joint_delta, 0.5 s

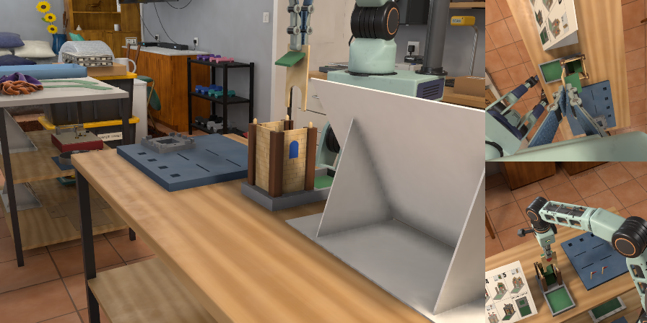R joints 0 23 14 86 -6 72 -57, 532 94 1143, 0 -1 -100, 95 -31 0, 3. Torso joints 405. Base. Camera 1335 655 1183, -72 -63 -29, -66 75 1

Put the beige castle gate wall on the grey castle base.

R492512502520498469512497 B500500500
